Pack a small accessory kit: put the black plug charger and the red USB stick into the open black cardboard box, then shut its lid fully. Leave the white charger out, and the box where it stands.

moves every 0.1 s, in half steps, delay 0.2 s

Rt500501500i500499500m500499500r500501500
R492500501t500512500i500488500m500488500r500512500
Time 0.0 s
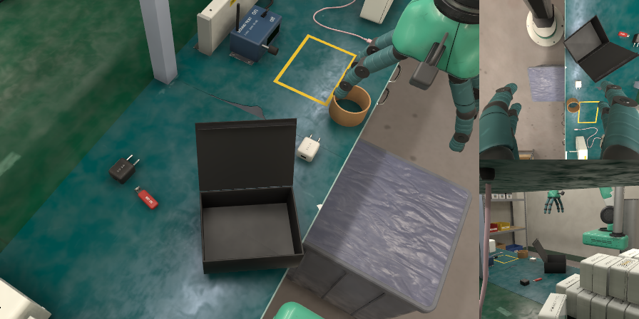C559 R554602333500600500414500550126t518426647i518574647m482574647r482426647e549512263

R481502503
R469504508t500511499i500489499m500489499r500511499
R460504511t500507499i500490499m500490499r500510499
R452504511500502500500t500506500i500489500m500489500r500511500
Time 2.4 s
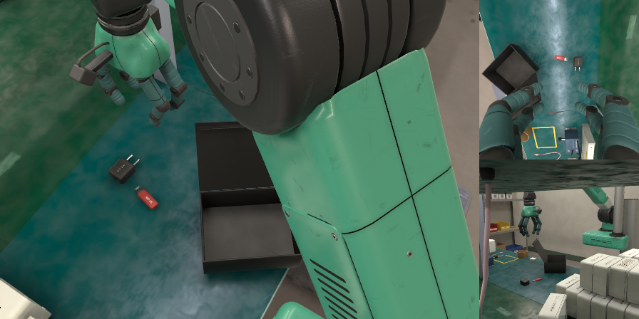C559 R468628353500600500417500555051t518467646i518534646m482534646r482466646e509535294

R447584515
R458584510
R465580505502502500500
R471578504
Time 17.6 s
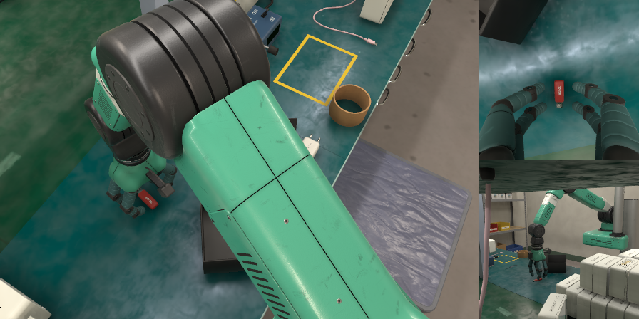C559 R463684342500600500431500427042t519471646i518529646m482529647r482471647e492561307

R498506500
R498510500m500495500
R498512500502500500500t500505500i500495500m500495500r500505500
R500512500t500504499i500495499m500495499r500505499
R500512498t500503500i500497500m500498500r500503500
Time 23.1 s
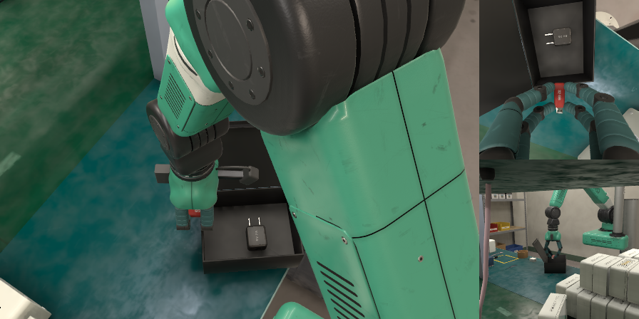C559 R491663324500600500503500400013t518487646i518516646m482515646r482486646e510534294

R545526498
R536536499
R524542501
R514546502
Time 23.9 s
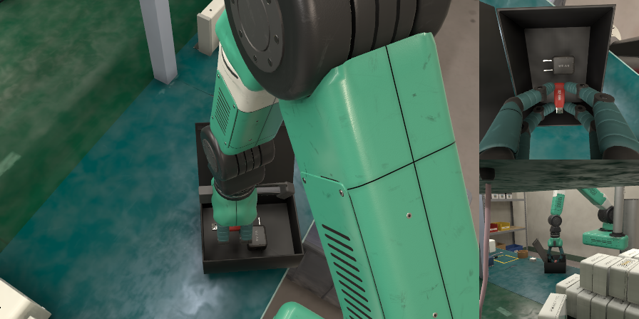C559 R504676324500600500508500400013t518487646i518516646m482515646r482486646e514540303

R494528499
R494526501
R496522501
R496518501
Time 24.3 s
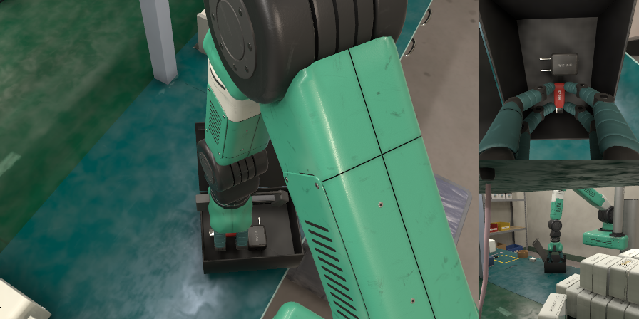C559 R502683324500600500509500400013t518487646i518516646m482515646r482486646e511547308

R498510500
hold
hold
hold
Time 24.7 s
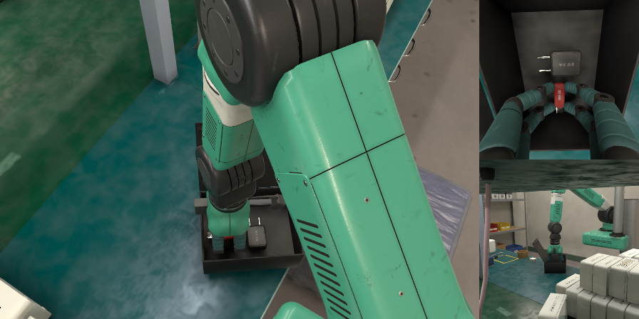C559 R502686324500600500508500400013t518487646i518516646m482515646r482486646e510549309

R500502500
R500506500
R502510500
R502508500
R500506500
R500504500
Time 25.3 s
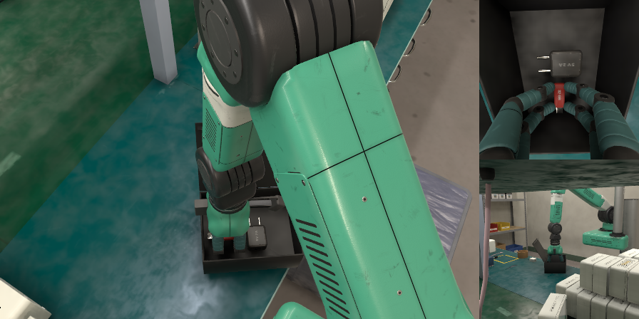C559 R502687324500600500508500400013t518487646i518516646m482515646r482486646e509550310

R500504500
R500506502
R500500500
Rt500509497i499486495m499487495r499512496
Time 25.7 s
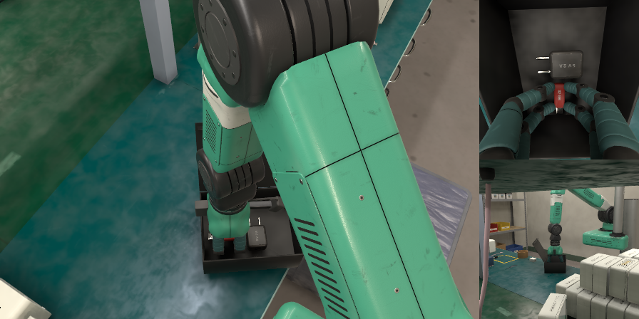C559 R502688324500600500508500400013t518486646i518515646m482515646r482486646e509551310

hold
hold
hold
hold
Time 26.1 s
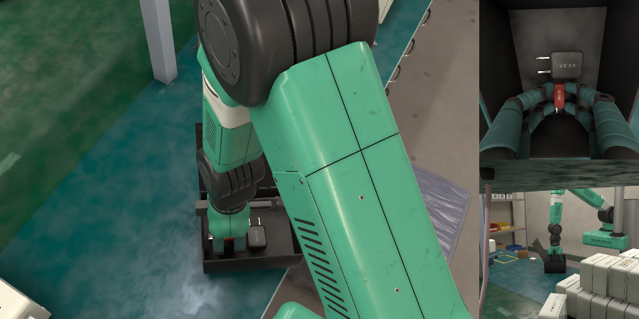C559 R502688324500600500508500400013t518486647i518515646m482515646r482485646e509551310

Rt500507497i499489496m499490496r499510496
Rt500503499i500496499m500496499r500504499
Rt500499500i500501500m500501500r500499500
Rt500497500i500503500m500503500r500497500
Rt500496500i500504500m500504500r500496500
hold
Rt500497500m500502500
Ri500502500
Ri500502500
hold
Ri500501500
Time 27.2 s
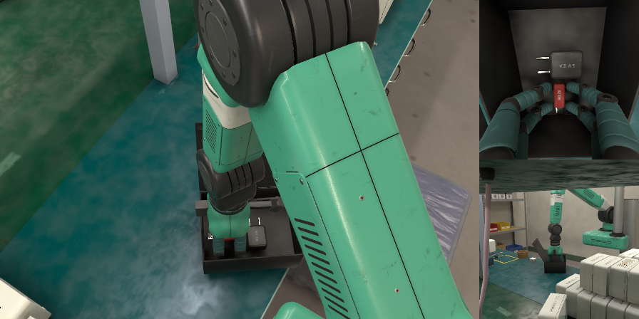C559 R502688324500600500508500400023t518481647i518520646m482519646r482481646e509551310

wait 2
R500494502
R498486502
R498478500i500499500
R500476498t500499500
R500472498r500499500
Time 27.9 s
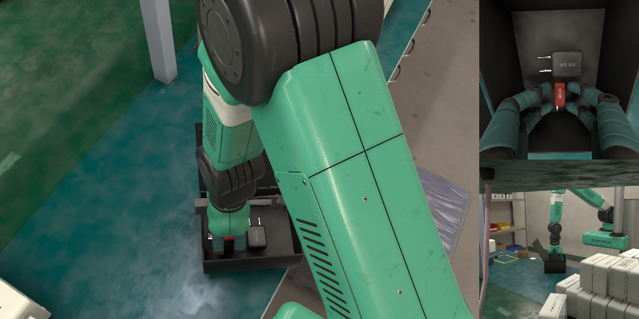C559 R502686324500600500508500400024t518481647i518521646m482519646r482481646e510550310

R502470498m500501500
R502466500
R502464500
R502462502
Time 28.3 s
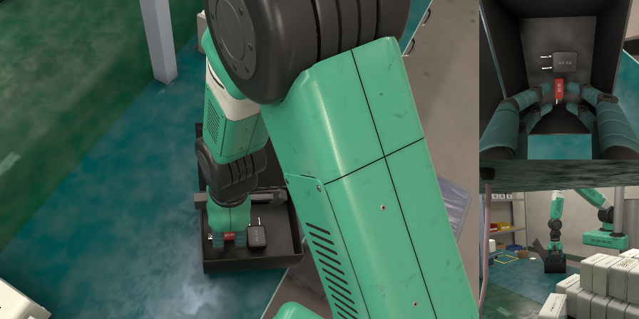C559 R502680324500600500508500400024t518480647i518520646m482519646r482480646e511545306

R502458502
R501454504
R501450504500502500500
R501450506500514500500
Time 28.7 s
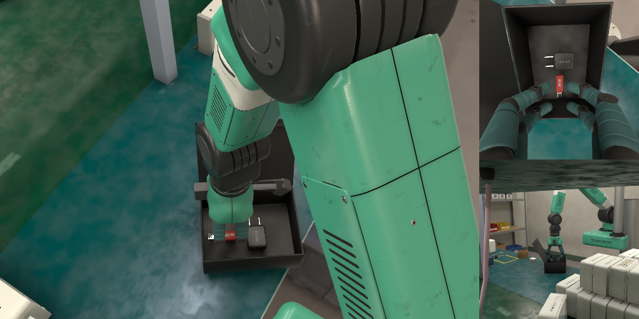C559 R502670324500600500508500400024t518480647i518520646m482520646r482480646e515537300

R503448506500526500500
R503446508500534500500
R503446510500536500500
R502446514500538500500
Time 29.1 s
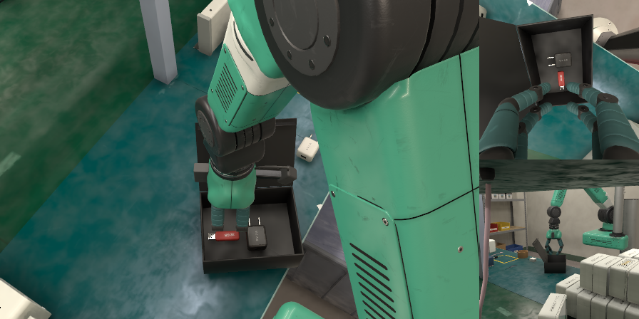C559 R503661326500600500496500400024t518480647i518520646m482520646r482480646e518532295

R503444521500538500500
R507442525500536500500
R508444527500536500500
R507446533498536500500
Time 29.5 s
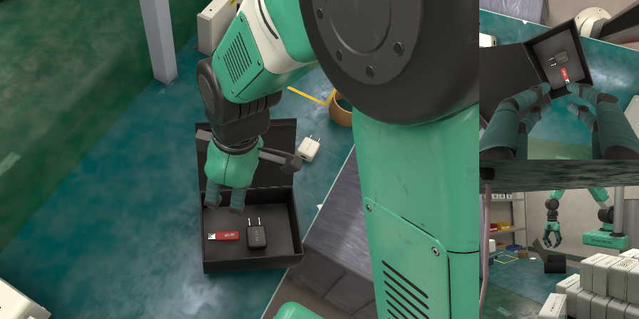C559 R503649329500600501470500405024t518480647i518520646m482520646r482480646e523526289

R507452537498536500500
R506458543494536499500
R505462549490536499500
R507468553488536496500
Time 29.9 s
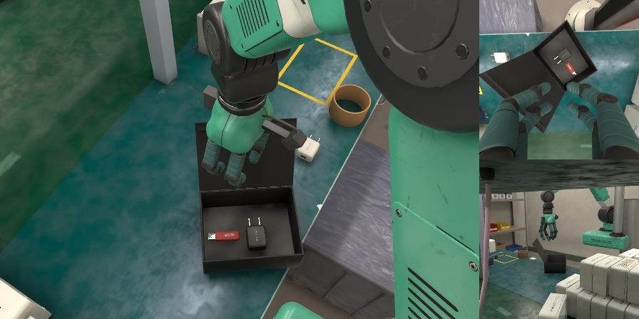C559 R505637337500600499443499418024t518480647i518520646m482520646r482480646e527524287

R506474557488536496500
R506482557488536496500
R506490557491536495500
R506498559489536494500
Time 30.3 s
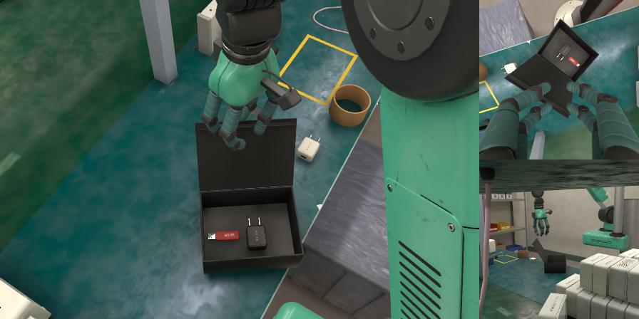C559 R506632347501600491426494432024t518480647i518520646m482520646r482480646e527527292

R506504559489536494500
R504512555489536492500
R503520551489536492500
R502530545489536490500
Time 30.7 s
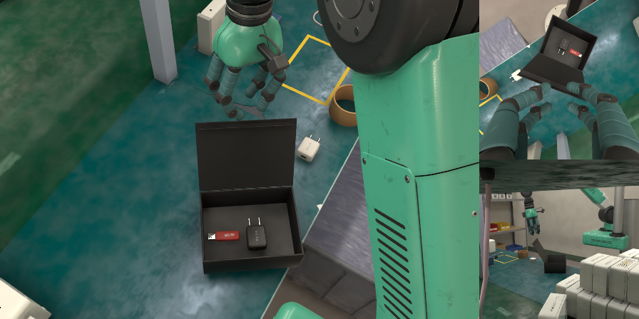C559 R507632359501599483411493454024t518480647i518520646m482520646r482480646e527535303

R503538537489534490500
R503542525491534491500
R500542514491532491500
R501540508489522492500
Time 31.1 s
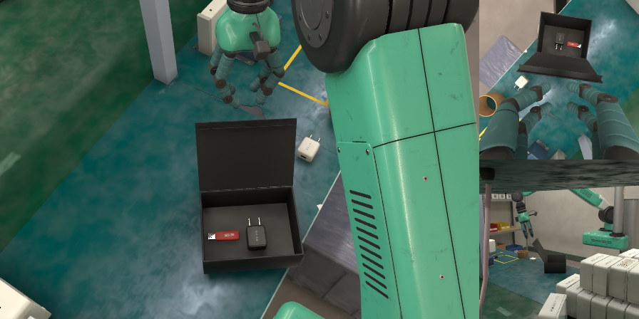C559 R508639367502596474402497482024t518480647i518520646m482520646r482480646e525550316

R500538502488508496500
R501536496488502498500
R501532492490500501500
R501528492
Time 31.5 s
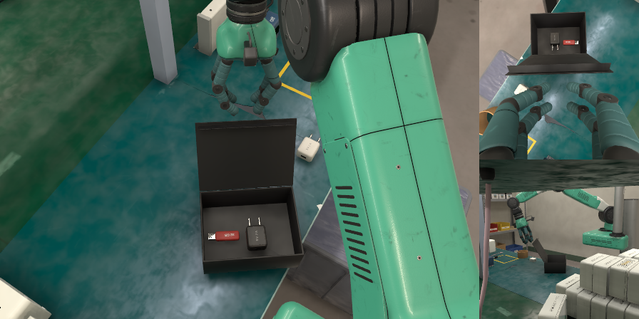C559 R508646368503594467400500491024t518480647i518520646m482520646r482480646e525557321

R501524492498498500500
R501520492
R501516494500500500500
R501510496
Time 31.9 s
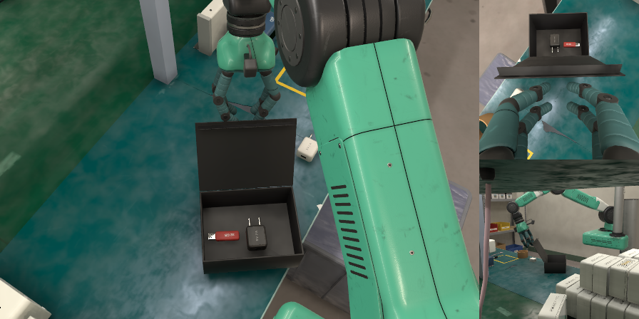C559 R508652366503593463400500491024t518480647i518520646m482520646r482480646e524562323

hold
hold
R500498500
hold
hold
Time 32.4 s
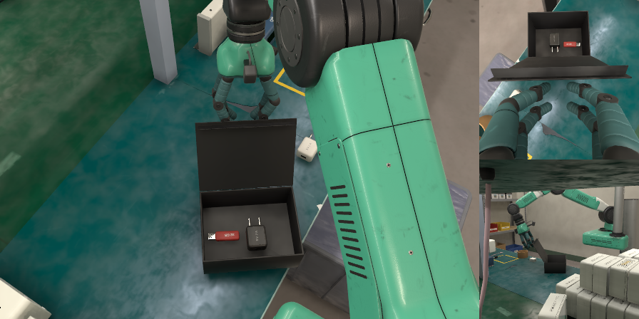C559 R508653365503593463400500491024t518480647i518520646m482520646r482480646e524562323

R501496494
R500490488
R500486484504500501500
R501486482506500501500
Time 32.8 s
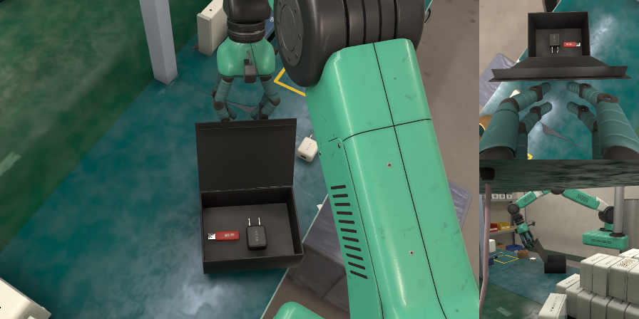C559 R508653365503593463400500491024t518480647i518520646m482520646r482480646e524561323

R503486480506500501500
R503486480506500501500
R501486480506500501500
R501486478506500499500
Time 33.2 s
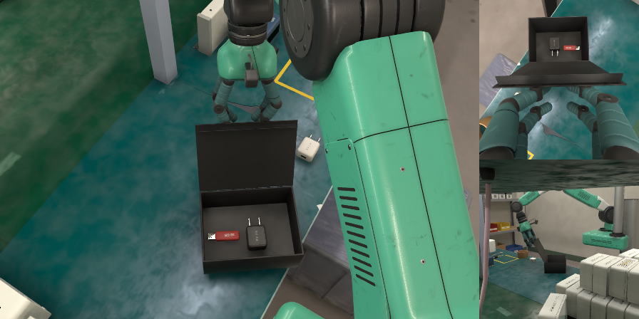C559 R509650361503594466400500491024t518480647i518520646m482520646r482480646e525553318

R501488478506500499500
R501490476506500501500
R501490476506500501500
R501492476506500501500
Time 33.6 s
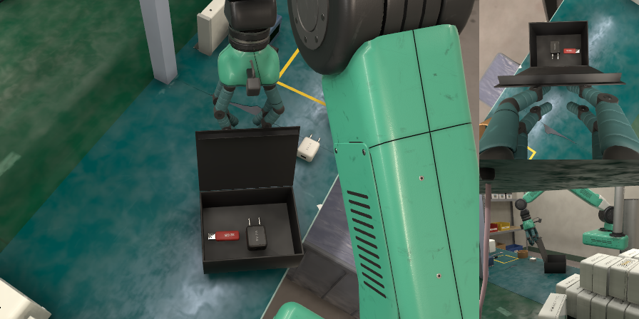C559 R509648357503595470400500491024t518480647i518520646m482520646r482480646e525548314

R500496484
R501498494502500500500
hold
hold
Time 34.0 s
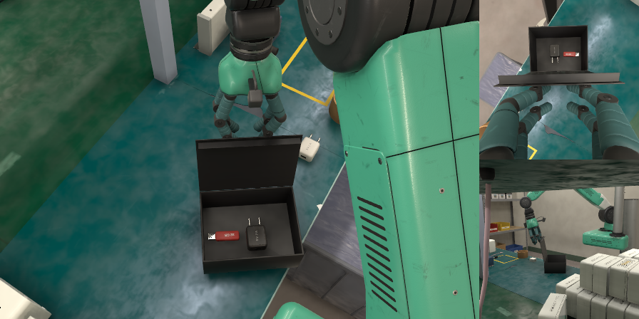C559 R509646353502597474400500491024t518480647i518520646m482520646r482480646e526542310

hold
R501498490502500500500
R503496480504500501500
R504492470508500501500
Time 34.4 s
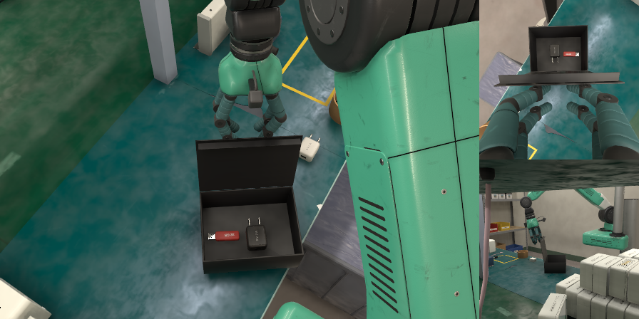C559 R509646353502597475400500491024t518480647i518520646m482520646r482480646e526542310

R505494466510500501500
R505494462510500501500
R503496462510500499500
R501500462510500499500
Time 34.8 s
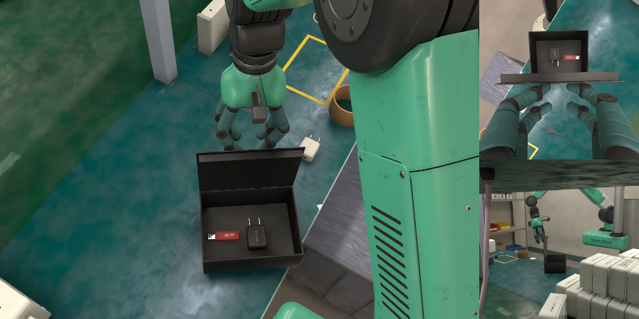C559 R510645347501598480400500491024t518480647i518520646m482520646r482480646e527537304

R502504460510500501500
R504506460510500501500
R506508460510500501500
R504512460510500501500
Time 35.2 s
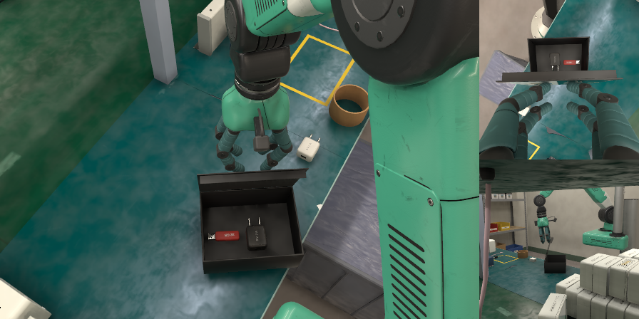C559 R511646338501599488400500491024t518480647i518520646m482520646r482480646e528529295

R501514462510500501500
R503516464510500499500
R505518464510500499500
R505522466508500501500
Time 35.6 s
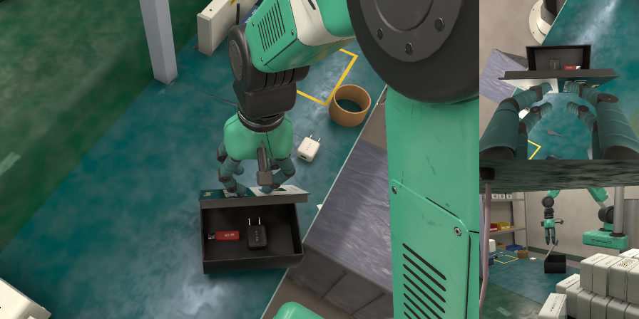C559 R511648331500600495400500491024t518480647i518520646m482520646r482480646e528526291

R502526470506500501500
R500530474
R500532474
R501530476
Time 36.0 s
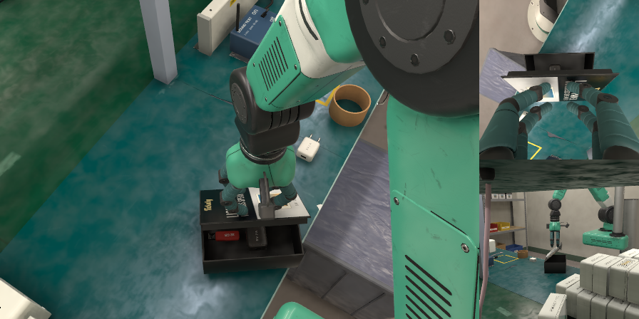C559 R512653325500600500400500491024t518480647i518520646m482520646r482480646e527525289

R503528478
R502526484
R500526486
R500524488
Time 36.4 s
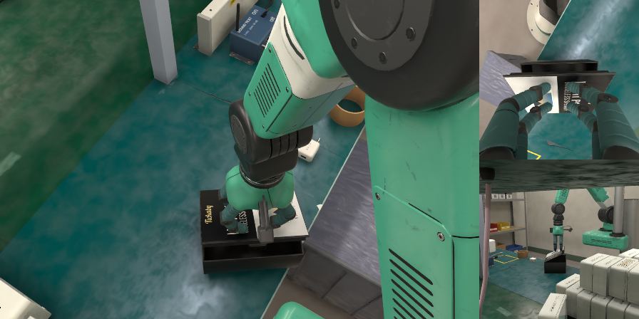C559 R512659320500600500400500491024t518480647i518520646m482520646r482480646e525527291

R501522490
R501522492
R501520496
R500512498
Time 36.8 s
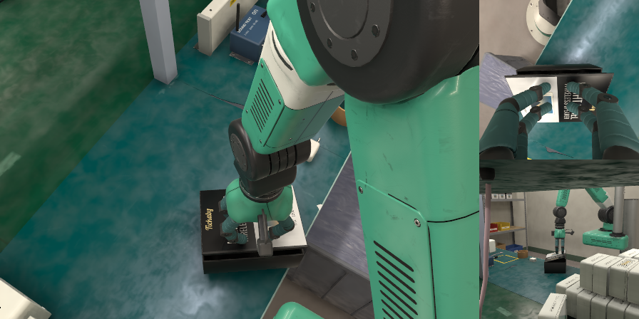C559 R512664318500600500400500491024t518480647i518520646m482520646r482480646e523529294

hold
hold
hold
R500502498
R500504498
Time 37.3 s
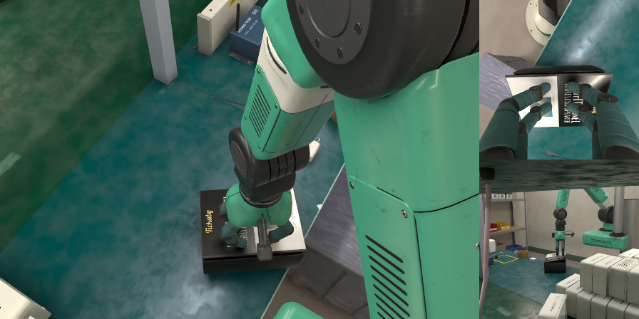C559 R512666317500600500400500491024t518480647i518520646m482520646r482480646e522531296

R500508498
R500510498
R500510498
R500508498
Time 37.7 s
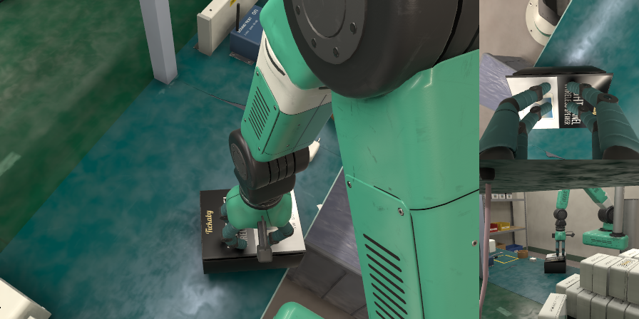C559 R513667317500600500400500491024t518480647i518520646m482520646r482480646e522532297

R500506498
R500508500
R500508500
hold
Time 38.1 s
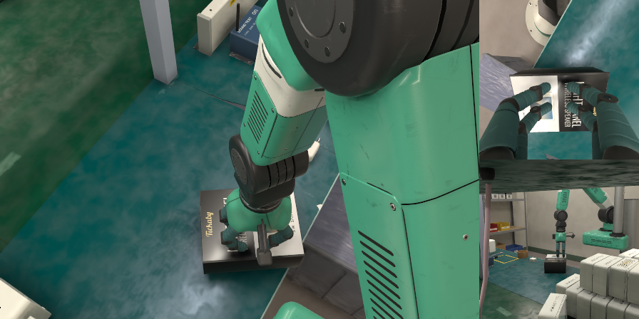C559 R513669317500600500400500491024t518480647i518520646m482520646r482480646e521533298

R500504500
R500504500
R500504500
R500504498
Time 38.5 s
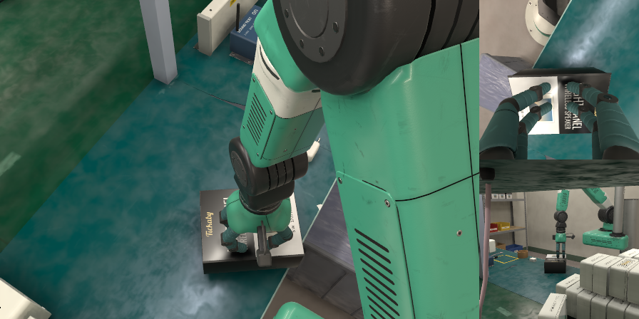C559 R513670317500600500400500491024t518480647i518520646m482520646r482480646e520534299

R500504498
R500504500
R500504500
R500506500
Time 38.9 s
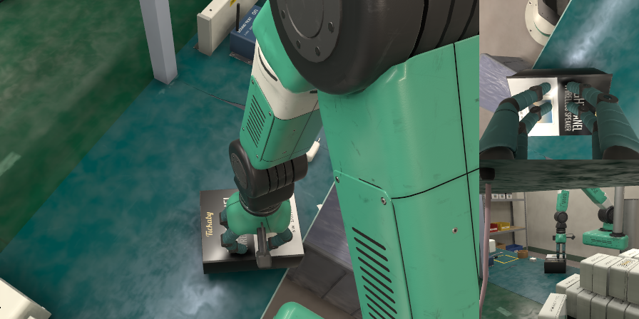C559 R513671316500600500400500491024t519480647i518520646m482520646r482480646e520534299

R500508500
hold
R500500500i500500501m500500501
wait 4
Ri500501500
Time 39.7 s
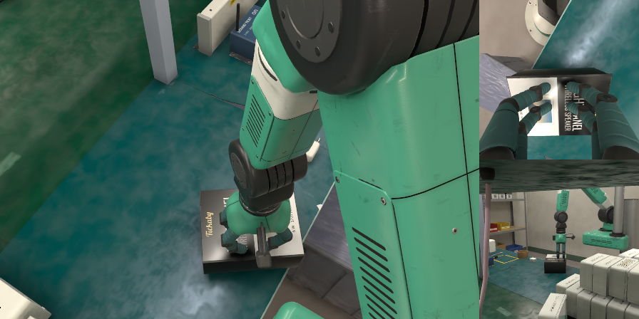C559 R513671316500600500400500491023t518480647i518519647m482520647r482480646e520534299

R500500500t500494500i500507500m500507500r500494500
R502490500t500482500i500522500m500521499r500482500
R502476502t500471500i500533499m500537498r500471500
R502464502t500465500i500537499m500539499r500464500
R499458504t500462499i500537499m500538499r500461499
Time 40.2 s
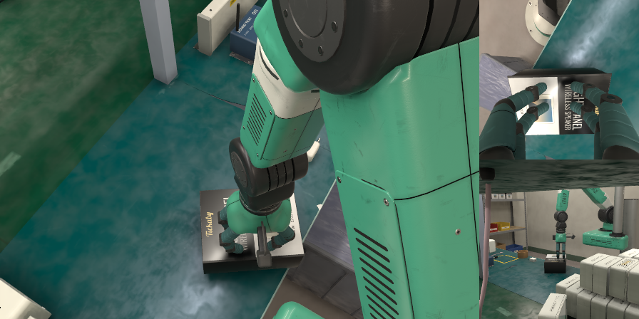C559 R513668316500600500400500491056t518464647i518536647m482536647r482466647e521533298

R499452504t500476500i500526499m500524500r500471499
R501444506t500487500
R501440506t500495500i500504500
R501438508
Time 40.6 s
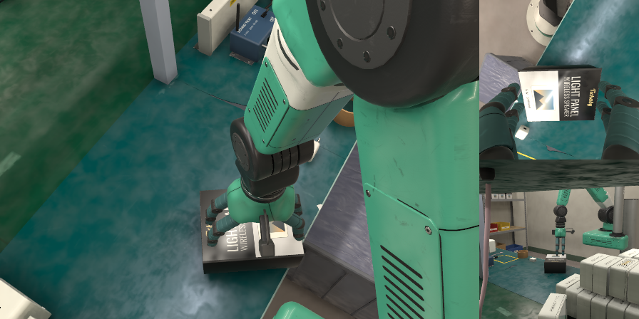C559 R513660317500600500400500491126t519429647i518572646m482573646r482428647e524528292

R503438510
R505442511
R507442511t500501500
R505444511
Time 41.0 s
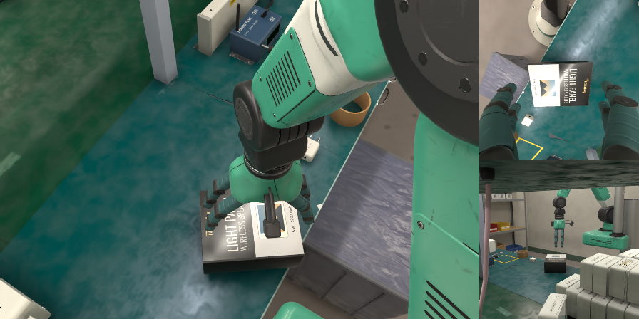C559 R513646319500600500400500491126t519425647i518574647m482574647r482426646e530520281

R505448511
R505454511
R503462510
R501470508
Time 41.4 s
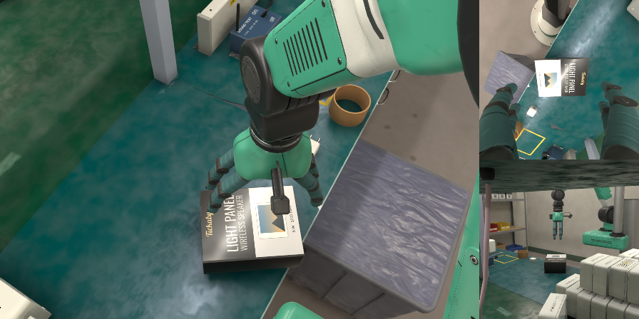C559 R515635321500600500400500491126t519426647i518574647m482574647r482426646e533516274

R501482506
hold
hold
hold
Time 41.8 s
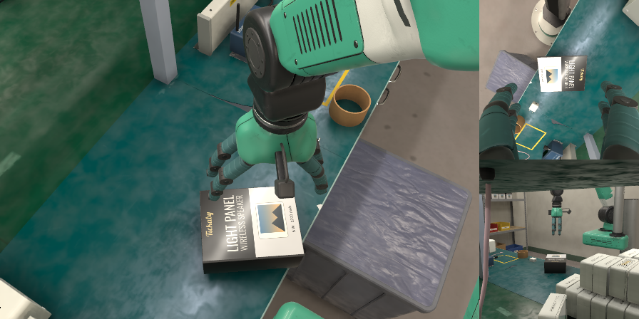C559 R515631323500600500400500491126t519426647i518574647m482574647r482426646e534515272

hold
hold
hold
hold
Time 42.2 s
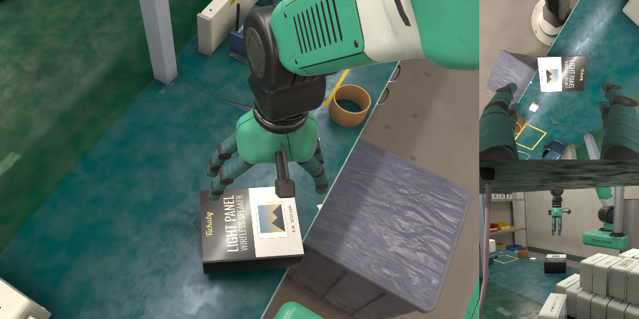C559 R515631323500600500400500491126t519426647i518574647m482574647r482426646e534515272

hold
hold
hold
hold
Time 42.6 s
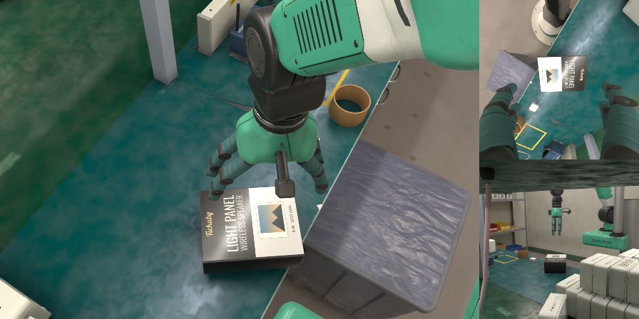C559 R515631323500600500400500491126t519426647i518574647m482574647r482426646e534515272

done
